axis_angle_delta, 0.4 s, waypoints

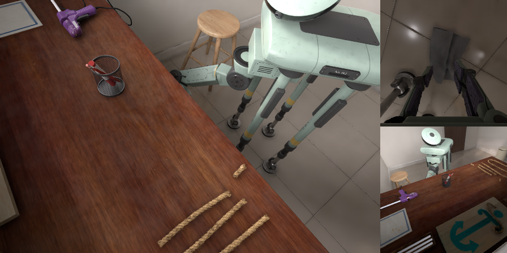R 313 219 156, 0 0 -100, 96 -27 0, 46. Camera 409 791 1312, 0 -54 -84, -98 -16 10

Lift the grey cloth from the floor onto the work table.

position: 4.8 -3.9 -7.4; rotation: -0.01 -0.01 -1.00 22.0; gripper: 5.0
